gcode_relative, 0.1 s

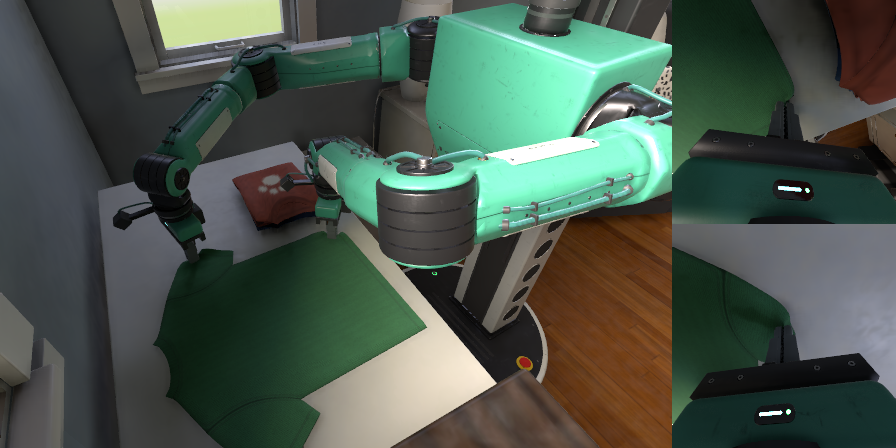R 697 -211 27, 0 -1 -100, 21 -98 1, 2. L 397 -132 18, -2 -2 -100, -65 -76 3, 3. Base. Camera 711 434 628, -37 -64 -67, -87 50 0

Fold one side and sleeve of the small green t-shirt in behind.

T1 G91 G1 X0.0 Y1.8 Z6.0 A-0.2 B0.0 C-0.4 S0.0
T2 G91 G1 X0.1 Y0.9 Z1.8 A-0.6 B0.4 C1.5 S5.6
